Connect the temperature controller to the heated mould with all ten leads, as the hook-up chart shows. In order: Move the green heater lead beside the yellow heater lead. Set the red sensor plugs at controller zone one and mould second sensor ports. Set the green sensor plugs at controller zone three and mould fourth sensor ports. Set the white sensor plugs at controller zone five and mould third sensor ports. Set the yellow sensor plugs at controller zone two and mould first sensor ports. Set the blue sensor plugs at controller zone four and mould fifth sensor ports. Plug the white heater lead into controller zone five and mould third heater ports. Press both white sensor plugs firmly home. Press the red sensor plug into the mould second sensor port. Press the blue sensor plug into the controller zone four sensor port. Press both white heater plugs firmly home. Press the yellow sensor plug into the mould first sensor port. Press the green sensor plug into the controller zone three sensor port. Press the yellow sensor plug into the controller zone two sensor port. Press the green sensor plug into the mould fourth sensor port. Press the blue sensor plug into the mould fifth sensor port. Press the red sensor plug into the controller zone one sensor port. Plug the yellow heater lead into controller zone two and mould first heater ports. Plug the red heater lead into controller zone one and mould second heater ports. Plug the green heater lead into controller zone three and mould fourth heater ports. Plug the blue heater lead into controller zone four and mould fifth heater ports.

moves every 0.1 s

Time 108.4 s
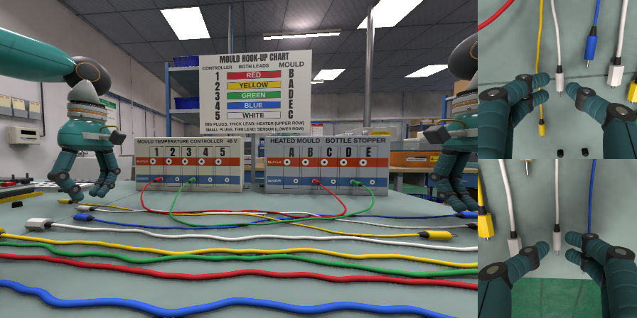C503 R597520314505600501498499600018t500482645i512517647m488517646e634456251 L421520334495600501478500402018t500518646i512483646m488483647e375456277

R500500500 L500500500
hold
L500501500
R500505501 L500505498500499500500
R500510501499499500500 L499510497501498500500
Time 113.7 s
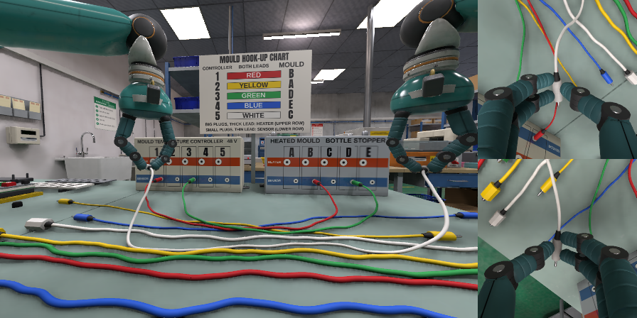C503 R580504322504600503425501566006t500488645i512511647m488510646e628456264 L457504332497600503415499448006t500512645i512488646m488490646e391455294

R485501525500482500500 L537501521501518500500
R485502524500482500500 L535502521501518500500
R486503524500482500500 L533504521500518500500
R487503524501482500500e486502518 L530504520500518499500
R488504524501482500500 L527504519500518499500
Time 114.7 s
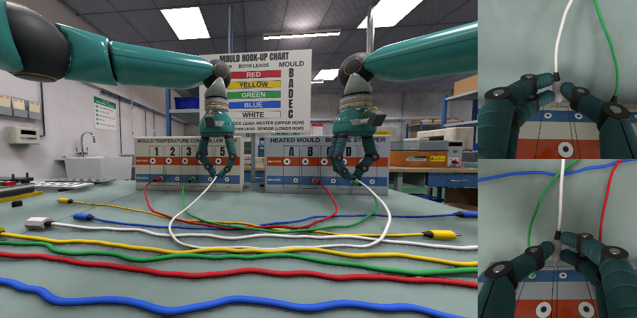C503 R567513347501600503400501503006t500488645i512511647m488510646e612462285 L487513354500600504401499513006t500512645i512488646m488490646e424460311

R495516515501490500500 L509516514501510499500
R498510512 L505510512
R500506510 L503506510500502500500
R501504508 L502504508
R501503507i500495498m500496499 L502503507501500500500
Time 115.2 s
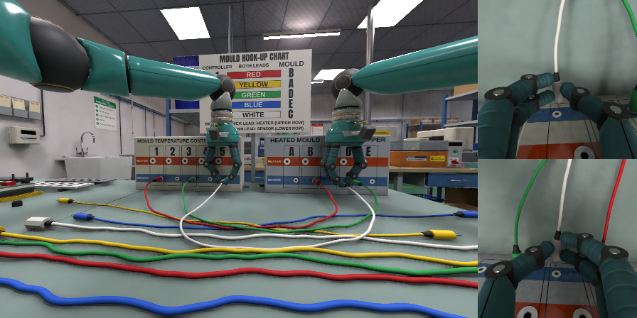C503 R567517353501600504400501497006t500488645i512511647m488510646e608465289 L489517360501600504402500520006t500512645i512488646m488490646e429464313

R501501506 L502501506
R500500504 L502501504
R500500502 L501500502
hold
hold
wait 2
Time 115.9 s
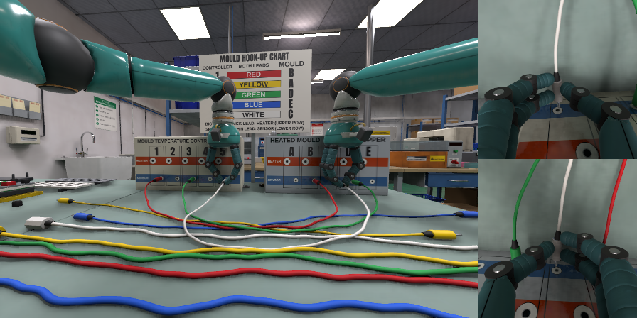C503 R567518355501600504400501497006t500488645i512511647m488510647e607466290 L490517362501600505402500520006t500512645i512488646m488490646e431464313

R500499501500499501500 L501499501
R499498503501499501500 L501499502
R499498503 L501499502
R500499503 L501500502
R500500503 L501500502
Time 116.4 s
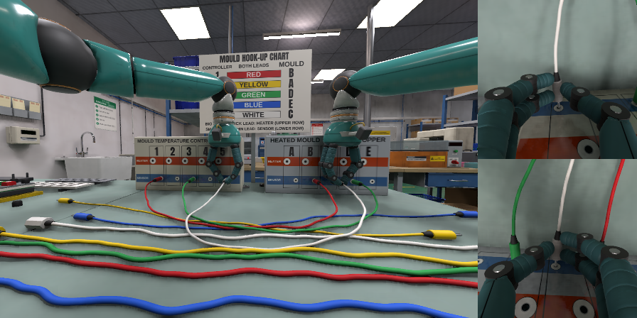C503 R567517356500600505400500496006t500488645i512511647m488510647e607466290 L490517362501600505402500520006t500512645i512488646m488490646e432464313

R500500503 L500500503
R500500503 L500500503
R500499503 L500500503
L500500503
Ri500494497m500495498
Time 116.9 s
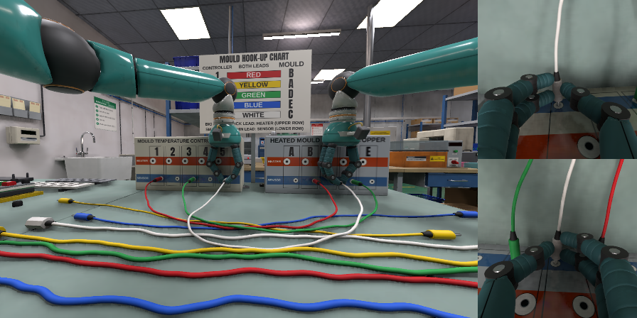C503 R567517357500600505400500496006t500488645i512511646m488510647e606466291 L490517364501600505402500520006t500512645i512488646m488490646e433464313

Rt500507497i500493497m500494498 Lt500493497i500506498
Rt500508497 Lt500492497i500507498m500506498
Rt500510496i500491497m500492497 Lt500490496i500508497m500508497
R501501502t500511495i500491496m500491496 L500501502t500489495i500509496m500509496
R501501503t500512495i500490496 L500501503
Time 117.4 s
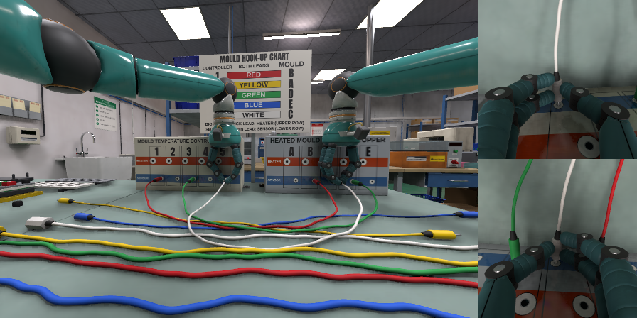C503 R567517357500600505400500496005t500488645i512511646m488509647e606466291 L490517364501600505402500520004t500511645i512489646m488490646e433464313

R500501504m500491496 L500500504
R500501504 L500500505
R500501504 L501501505
R501500504 L501501505
R501500504
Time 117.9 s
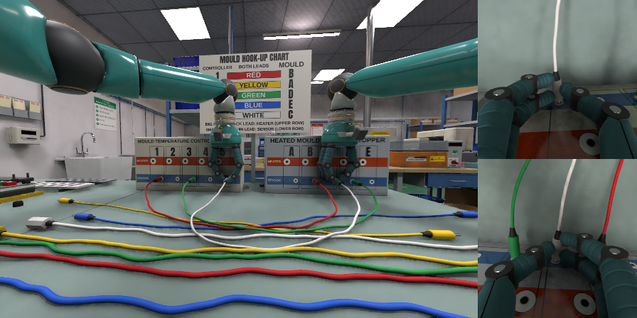C503 R567517358500600505400500496004t500489645i512511646m488509646e605466292 L491517365501600504402500520004t500511645i512489646m488490646e434464314

R500501504 L500500505
R500501504
hold
L500501504
hold
Rt500510496i500491496m500492497 Lt500491496i500508497m500507498
R500501503t500507497i500493497m500494498 L500501503t500493497i500506498m500505498
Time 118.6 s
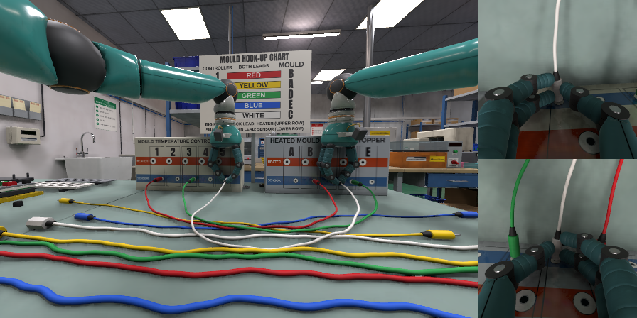C503 R567517359500600505400500496005t500488645i512511646m488509647e604466292 L491517365501600504402500520004t500511645i512489646m488490646e435464314

R500501502t500506498i500494498m500496499 L500501502t500495498i500505499m500504499
R501501501t500504499i500495498 Lt500496499i500504499m500503499
Ri500496498m500497499 L500500502t500497499i500503499m500502499
Rt500503499m500497499 Lt500498499m500502500
R500501502i500497499 Lm500501500
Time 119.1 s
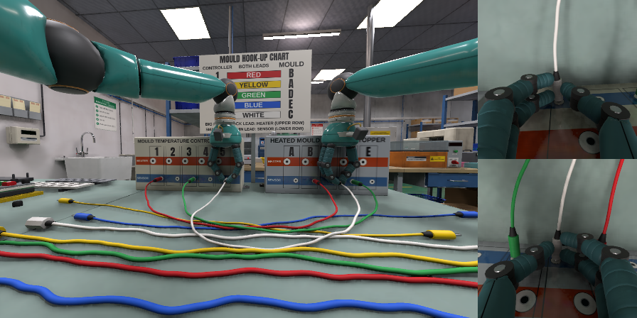C503 R567517358500600505400500496006t500488646i512511646m488510647e605466292 L491517365501600504402500520006t500512645i512488646m488490646e434464314

Rt500503499m500498499 Lt500498499i500502499
R500501501t500502499i500498499 L500501501
R500501500 L500501500
R500501499 L499501499
L499500499
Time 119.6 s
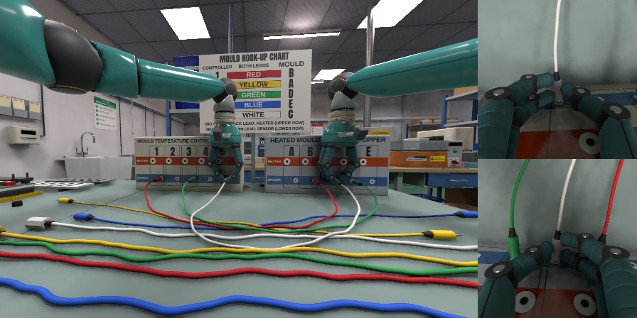C503 R567517358500600505400500496006t500487646i512511646m488510647e605466291 L491517365501600505402500520006t500512645i512488646m488490647e434464313

Lt500499500
Ri500498500
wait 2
Rt500501500i500499500m500499500 Li500501500m500501500
Rt500499500i500500499m500499500 Lt500500499i500499500m500501500
Rt500498500i500502500m500502500 Lt500502500i500498500m500498500
Rt500497500i500503500m500503500 Lt500503500i500497500m500497500
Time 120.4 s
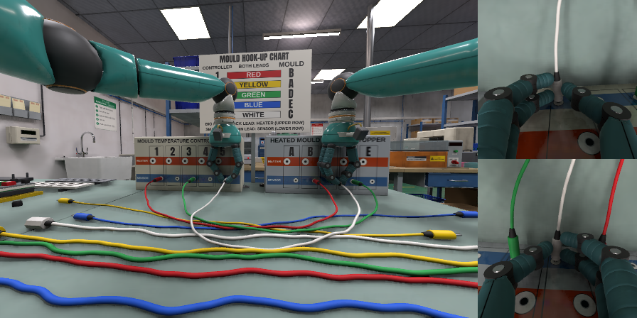C503 R567517358500600505400500496008t500486646i512512646m488510647e605466291 L490517365501600505402500520008t500513645i512488646m488489647e434464313

Rt500496500i500505500m500505500 Lt500504500i500496500m500495500
Rt500496500m500507500 Lt500504500m500494500
Ri500503500m500505500 Lt500503500
Li500498500
hold
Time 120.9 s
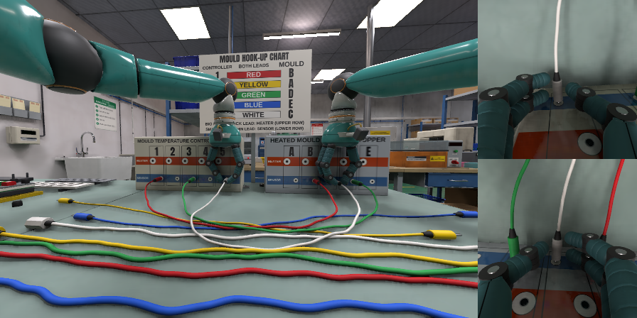C503 R567517358500600505400500496019t500481646i512517646m488517647e605466291 L490517365501600505402500520018t500518645i512483646m488482647e434464313

hold
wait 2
R500502499502502500500t500501500m500499500 L500503500502498500500m500501499
R499503499504504500500t500505500i500497501m500495500 L501505500504497500500t500496500i500503500m500505499
Rt500506500i500496501m500494500 L501504499503498500500t500495500i500504501m500505500
Rt500506499i500495500m500494499
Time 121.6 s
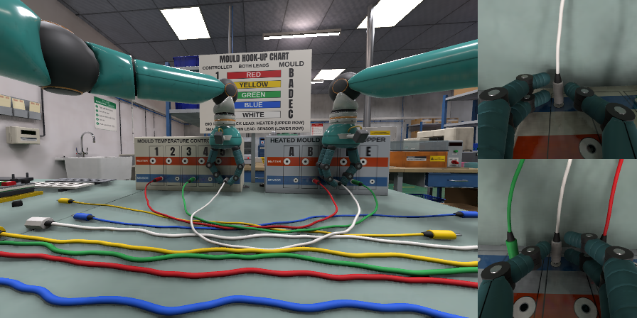C503 R567518358501600509400501500013t500485646i512515647m488514647e607466290 L491518365501600508402499517013t500516645i512484646m488486646e432465313

Rt500504500i500494500m500494500 Lt500495500i500504500m500504500
Rt500500499i500494500m500494500 Lt500501500i500506500m500505500
Rt500504499i500497499m500498499 L500500500t500501500i500506500m500505500
Rt500511495i500494496m500494496 Lt500496499i500502499m500502499
Rt500518492i500490494m500490494 Lt500488495i500505497m500505497
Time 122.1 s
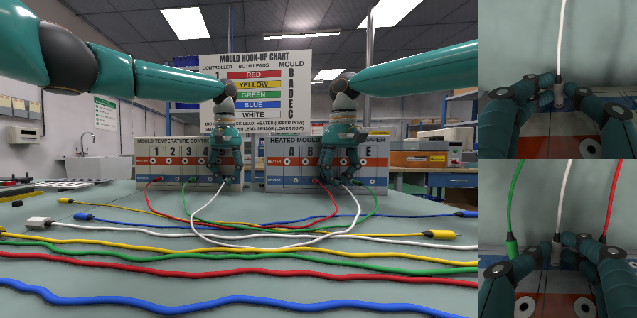C503 R567518358500600509400500500007t500487646i512511647m488511647e607466290 L491518364501600508402499517009t500515646i512489647m488490647e432465313

Rt500518491i500488494m500488494 Lt500482492i500509495m500509495
Rt500517492 Lt500482491i500512494m500512494
Rm500488495 Lt500483493
Lt500484493
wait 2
R500500501 L500500501
R500501502 L500500502
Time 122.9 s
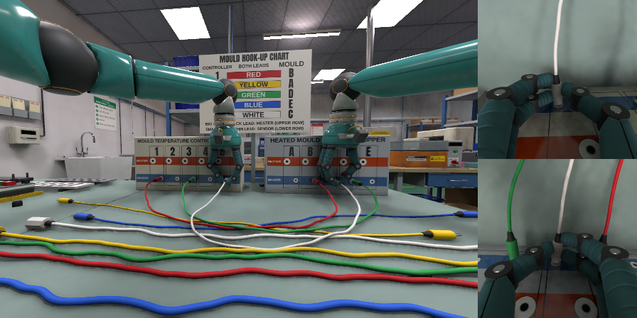C503 R567518358500600508400500500006t500488645i512511646m488510646e607466290 L491518365501600508402499517005t500512645i512489646m488489646e432465313

R501501503 L500499503
R501500504
L500499504
L500499504501499500500
R501501504
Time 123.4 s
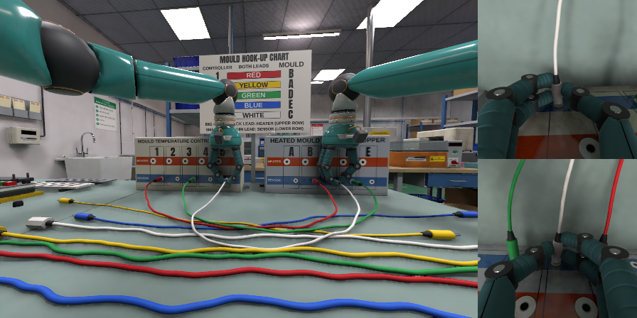C503 R567518358500600508400500500006t500488645i512511646m488510646e606467291 L491518365500600508401499517005t500512645i512489646m488489646e433465314

hold
hold
hold
R501501502 L500499503
R501501501t500512494i500490496m500490496 L500499502t500488494i500509496m500510496
Rt500504499i500497499m500497499 Lt500496499i500503499m500503499
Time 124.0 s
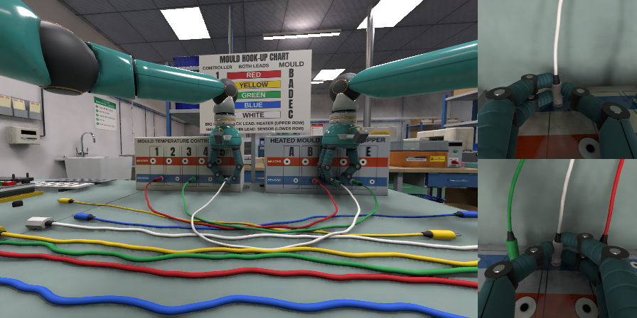C503 R567518358500600508400500500006t500488645i512511646m488511646e607467291 L491518365500600509401499517006t500512645i512489646m488489646e432465313

Rt500499500i500501500m500501500 L500499502t500501500i500499500m500499500
Rt500498500i500502500m500502500 Lt500502500i500498500m500498500
Rt500497500i500503500m500503500 Lt500503500i500497500m500497500
Rt500496500i500504500m500504500 Lt500503500i500497500m500496500
Lt500503500i500497500
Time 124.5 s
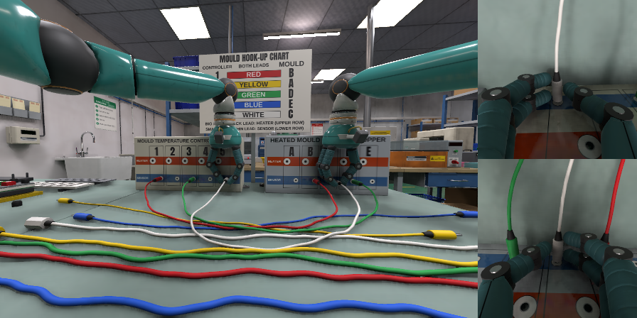C503 R567518358500600509400500500014t500484645i512516647m488515646e607467290 L491518365500600509401499517014t500516645i512485646m488485647e432465313

Li500498500
Rt500499500m500502500 Lt500502500
Rt500499500 Lm500499500
hold
Rt500499500
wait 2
R500496499 L500496499i500499500
R499492498 L500492497
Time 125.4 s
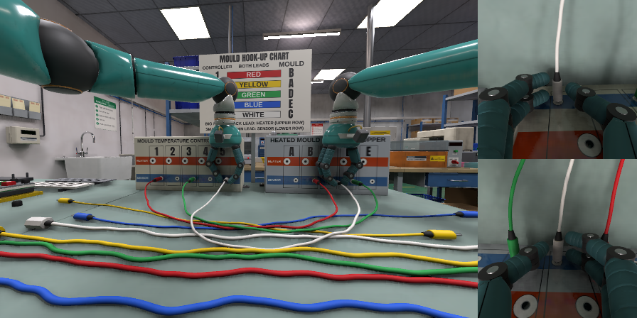C503 R567517358500600508400501500019t500482645i512517647m488517647e607466290 L491517365500600509401499517018t500518645i512483647m488483647e432464313

R499489497 L500489496
R499489495 L499489494e497491499
R500488491500503500500 L499489491500498500500
R500488487500506500500 L500489488500495500500
R500490482500509500500 L499491485499491500500
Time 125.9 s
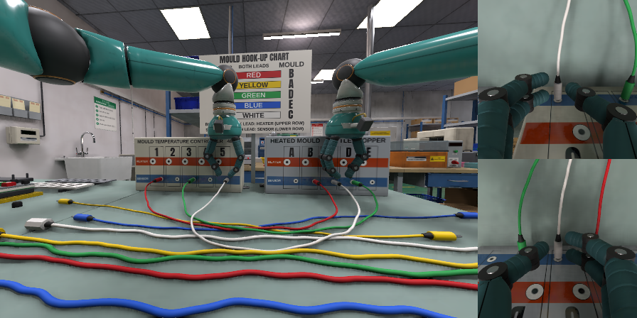C503 R567512354501600509400501504019t500482645i512517647m488517647e609464288 L490512361500600509401499513018t500518645i512482647m488483647e430461312

R499492480500513501500 L497492484499488500500
R500495481499514501500e510494491 L492495487500487499500
R500498483499514500500e508494492 L487497490500487499500e485496497
R500498485499514500500 L479499493499486500500
R500497486500515501500 L474498495499486500500i500501500
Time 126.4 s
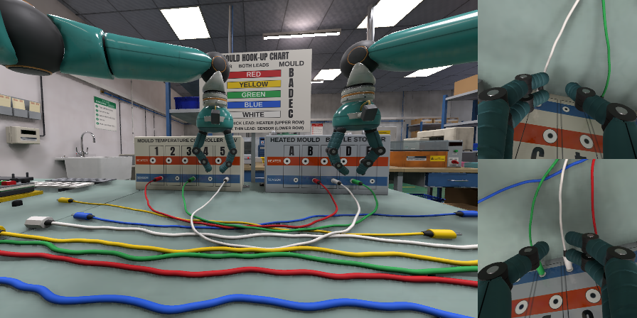C503 R567508344503600508405500531019t500482645i512517647m488517647e614460284 L483509354498600509401500487018t500518645i512482647m488483647e422458311

R501501485499515501500 L467501495499486500500
R502499485499515500500 L462498496500486500500
R502498484499515500500 L459499497499486500500
R502498484500516500500t500501500i500499500m500499500 L457500499499485499500
R502499485500516501500 L456499500500485499500e469496484
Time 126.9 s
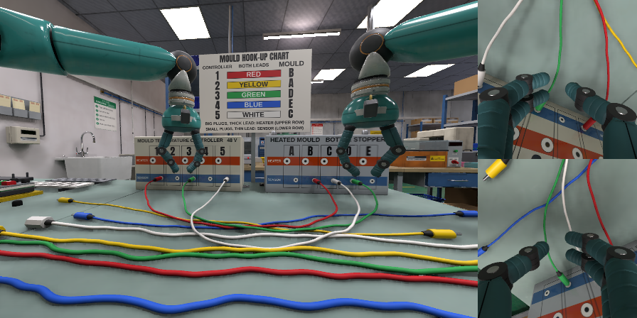C503 R567508335504600507418500558018t500482645i512517647m488517647e617459280 L462508353498600507408501460018t500518645i512483647m488483647e406458305

R502500485499516501500 L455500499500485500500e471495482
R502501485499516500500 L458501497499485500500
R502502484499516500500 L461503496499485500500
R502502483500517501500 L463501496499484500500
R502503482500518501500 L465501496499483500500
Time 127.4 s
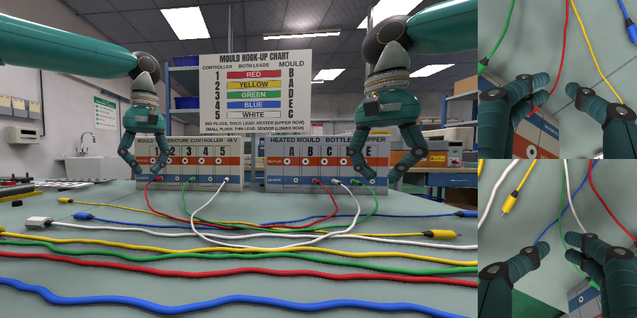C503 R569509326505600505440499580017t500482645i512516647m488516646e621459275 L440509351496600505423500436018t500518645i512483647m488483647e392458295

R502504482499519500500 L465502495500483500500
R501505482499519500500 L463505495500483500500
R501505483499518500500 L463506495500483500500
R501505484500517501500e506496491 L464507495499484500500e484497481
R502506485500516501500e506496490 L467507496499485500500
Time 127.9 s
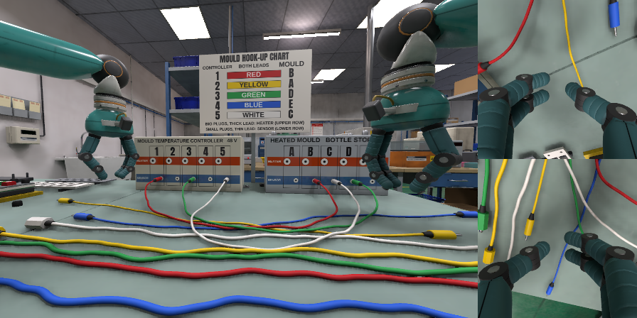C503 R569512317505600503470499595017t500483645i512516647m488516646e625458270 L421512348495600503447500415018t500518645i512483647m488483647e382457286

R502506485499515500500e505498492 L469508496500486500500
R501506487499513500500e504500494 L471508496500487500500
R500506489500511500500e504500494 L473506497500489500500
R501507491500509501500 L478504499500491500500
R502508491499508501500 L481506499500493500500
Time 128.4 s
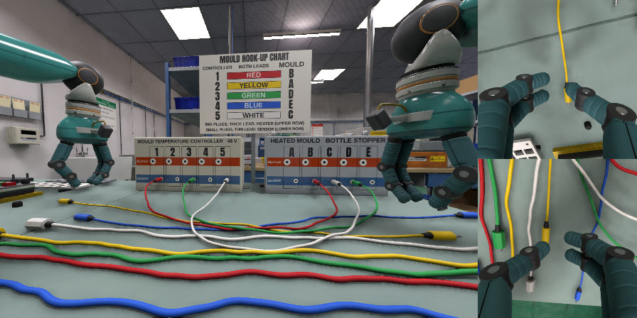C503 R570516311505600501491500600017t500483645i512516647m488516646e627458266 L407516347495600502466500406018t500518645i512483647m488483647e376457279

R501507492500506500500 L484505499500495500500
R500507493500505500500 L485506499500496500500
R501507494500504500500 L487506499500496500500
R501506496500503500500 L489506499500497500500
R501506497500503500500 L491506498500497500500
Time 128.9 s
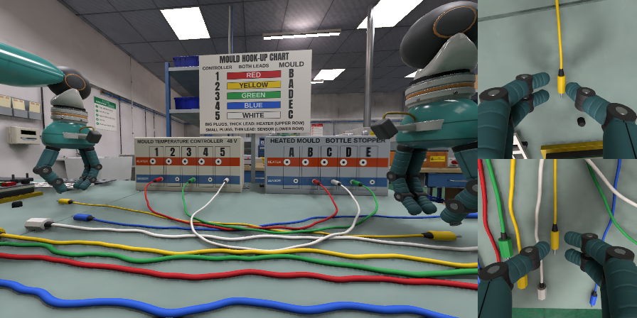C503 R570519307505600500500500600017t500483645i512516647m488516646e628458264 L399519346495600502473500404018t500518645i512483647m488483647e374458276

R501506497 L492507498
R501504498500501500500 L496505499
hold
hold
hold
R499504500499499500500 L500504499500499500500
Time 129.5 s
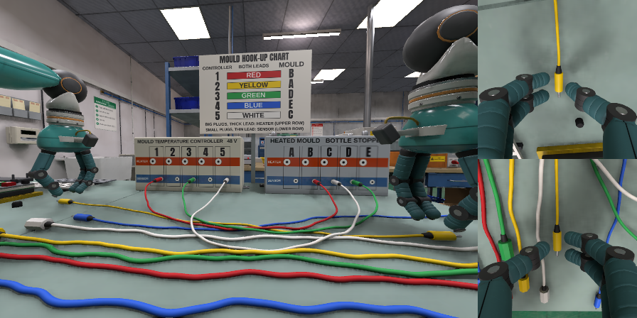C503 R571521307505600500501500600017t500483645i512516647m488516646e629459264 L398521345495600502474500403018t500518645i512483647m488483647e374458275

R499508500499498500500 L499508498500498500500
R499510500 L499510498
R500509500 L500510499
R500508500 L500508500
R500506499 L501506501
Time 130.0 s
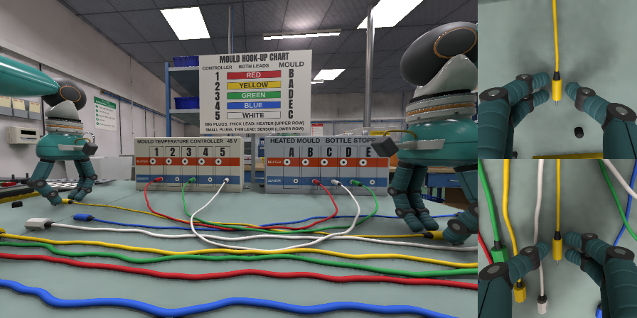C503 R570525307505600500500501600017t500483645i512516647m488516646e629461264 L398525345495600501476500403018t500518645i512483647m488483647e373459275

R500504499 L500504501
R500502500
Ri500501500 L499502500
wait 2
Rt500505500i500496500m500495500 Lt500495500i500504500m500505500
hold
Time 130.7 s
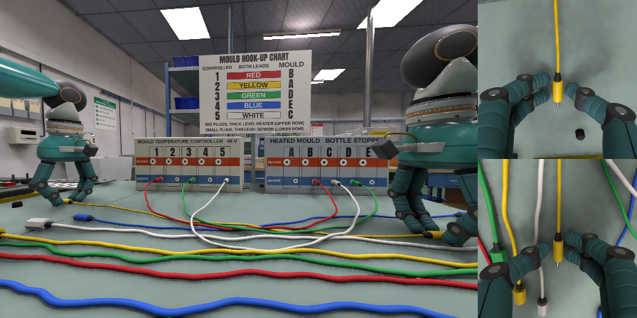C503 R570526307505600500500500600013t500485645i512515646m488514647e629461265 L398526345495600502476500403014t500516645i512485646m488485647e373460275

Rt500505500m500495500 Lt500495500m500505500
Rt500505500i500496500m500495500 Lt500495500i500504500m500505500
Rt500505500i500496501m500495500 L500502500t500495500i500504500m500505500
Rt500499500m500500499 Lt500501500i500504500m500501500
Rt500503498i500499499m500497498 Lt500497499i500501500m500502499
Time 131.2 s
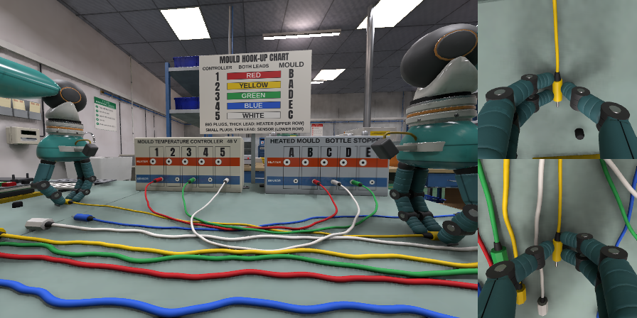C503 R570526307505600500500500600007t500488646i512511647m488511647e629461265 L398526345495600501476500403007t500513646i512488647m488489647e373460275

R500500500t500507496i500497497m500494497 L500500500t500493497i500503498m500505497
R500496499t500511495i500495497m500492497 L500496500t500489496i500505498m500507497
R500491500 L500492500i500506497m500507497
R500490500i500494498 L500489500i500507498
R500489500 L501488501t500494497i500505498m500505498
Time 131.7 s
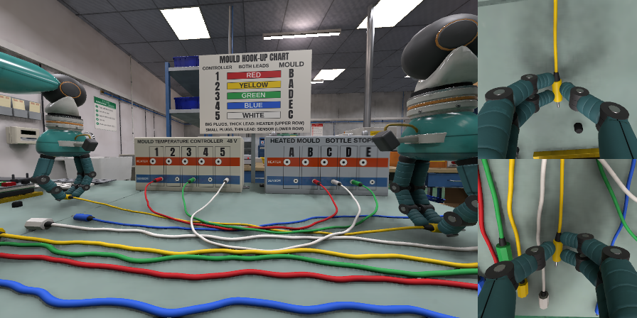C503 R570523306505600500499500600005t500489645i512511646m488510646e629460264 L398522345495600501476500403005t500511645i512489646m488490646e373459275

R500487501t500508497 L501487502
R500489502 L501489501
R500494501
L500499500
hold
hold
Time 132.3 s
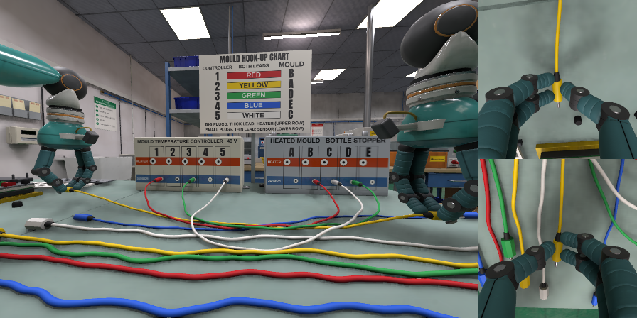C503 R570519307505600500500500600005t500489645i512511646m488510646e628459264 L398519345495600501476500403005t500512645i512489646m488490646e374458275

R495495503500496500500 L504494500499504500500
R490489506500491500500 L508489500499508500500
R487487507500489500500 L511487500500510500500
R486487507500488500500 L513487499500511500500
R487487508500487500500 L514486498500512500500
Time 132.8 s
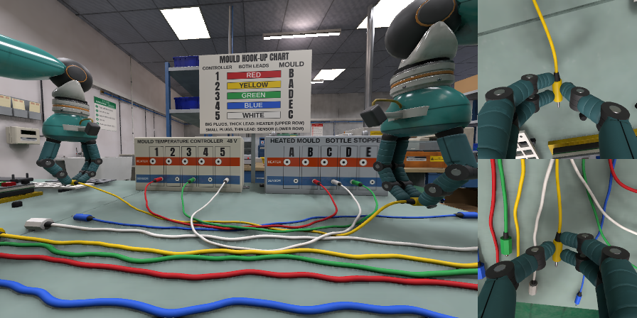C503 R565514310505600500485500599005t500489645i512511646m488510646e625458269 L402514345495600502462500407005t500512645i512489646m488490646e375457276

R487486509500487500500e490495513 L515485498500513500500
R487486510500486500500e489494513 L515486499500514500500
R487487510500485500500 L515489500500514500500e504496504
R487490511500485500500 L516491500500514500500
R487490512500485500500 L517491499500515500500
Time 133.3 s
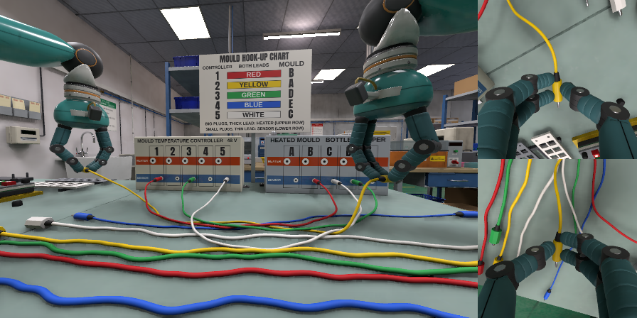C503 R558506315505600502459500591005t500489645i512511646m488510646e619456277 L411506345495600503440500420005t500512645i512489646m488490646e377455278

R487494512500484500500 L518496499499515500500
R486497513500483500500 L519498500499515499500
R486499515500483500500 L521500500500516499500
R486500516500483500500 L523501501500517500500
R487501516501483500500 L525501503500517500500
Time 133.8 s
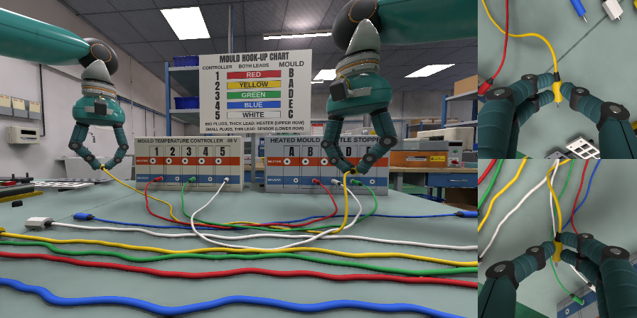C503 R551505323504600502433501574005t500489645i512511646m488510646e612458284 L421506345497600504419499441005t500512645i512489646m488490646e380455283

R487502517501482500500 L527500505500517500500
R487502517500482500500 L527500506500517500500
R487501517500482500500 L526500506500517500500
R488501518500482500500 L525501507500517500500e514500514
R490502519500482500500 L524501508500516500500e515499514
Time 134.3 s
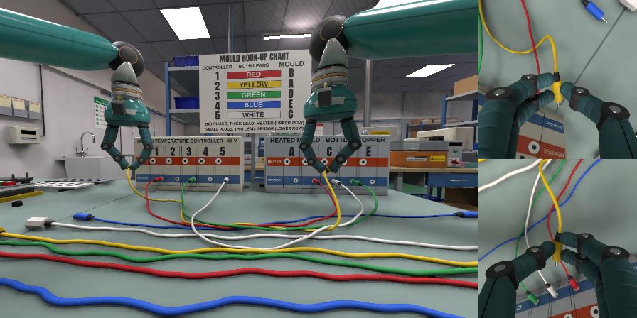C503 R544506332503600504412501547005t500489645i512511646m488510646e605460291 L436506348498600504405499470005t500512645i512489646m488490646e387457291

R492503520501483500500 L522501509500516500500
R494504520501483500500 L519503510500517499500
R496507521500482500500 L518506512500517499500
R497512522500481500500 L516511513501517500500
R498517523500482500500 L515517515501517500500
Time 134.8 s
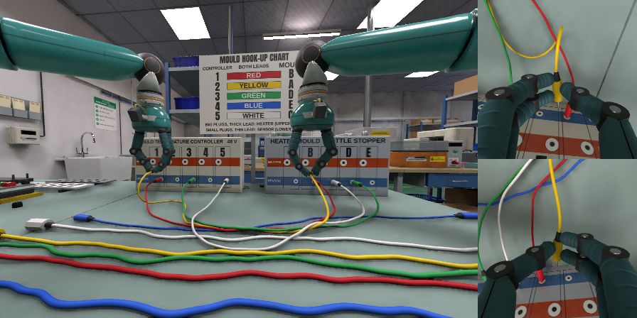C503 R541509343502600504401501515005t500489645i512511646m488510646e598463295 L446509354500600505400500501005t500512645i512489646m488490646e395459298

R499519524501483500500 L513521515500516500500
R499517521501488500500 L509518514500512500500
R500512516500493500500 L505513512500507500500
R500507512 L503507510
R501504510 L501504509
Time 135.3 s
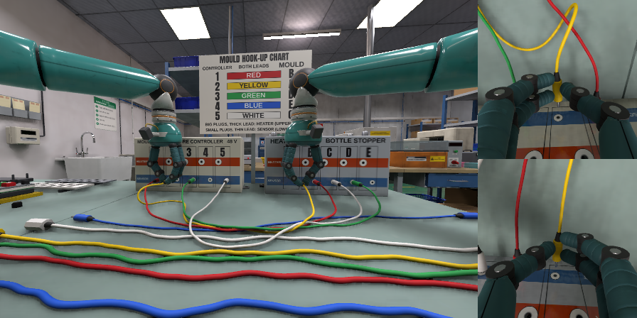C503 R540517353501600504400501496005t500489645i512511646m488510646e593467298 L451517361501600504402500520005t500512645i512489646m488490646e401464303

R501502508501500500500 L500503508
R501502506 L500503506
R501501505 L500501505
R501501504 L501500505
R500500502i500493497m500493498
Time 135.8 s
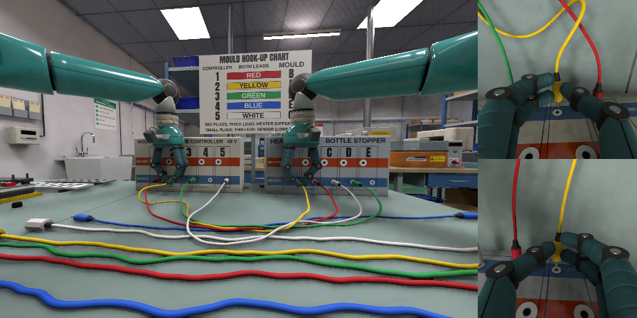C503 R541518357501600505400501496005t500489645i512511646m488510646e591468299 L451518364501600504402500520005t500512645i512489646m488490646e403465304

hold
hold
R500499500 L500499501501500500500
R500499501 L501498502501501500500
R500499502t500505498i500496499m500495498 L501498502
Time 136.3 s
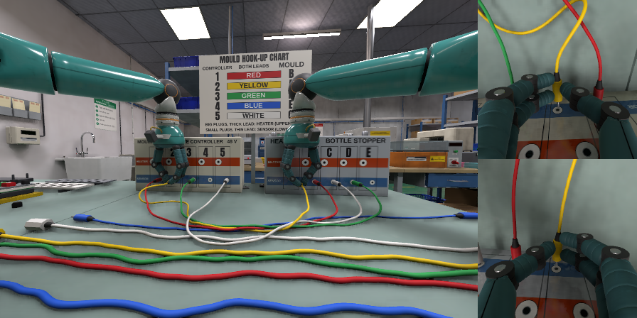C503 R541518357501600505400501496004t500489645i512511645m488510647e591468299 L451518365501600505402500520005t500512645i512489646m488490646e404465304

R500499503t500504499i500497499m500496498 L501499502
R500500503 L501500502
R500500502 L501500503
R500500502 L500500503
R500500503m500496499 L500500503
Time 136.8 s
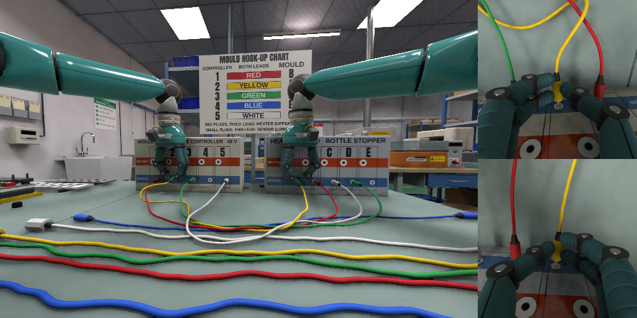C503 R541518358501600505400501496005t500489645i512511646m488510646e590468300 L451517366501600505402500520005t500512645i512489646m488490646e405465305

R500500502500501500500 L500500502
hold
Rt500505498
hold
Li500506498m500505499
